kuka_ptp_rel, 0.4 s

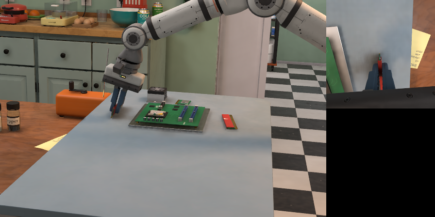R joints -10 54 61 -1 50 92, 805 125 26, 26 4 -97, 96 14 26, 6. Torso joints 455. Camera 199 1553 480, 29 -91 -28, -95 -31 3

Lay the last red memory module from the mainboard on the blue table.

GRIP(29.9)
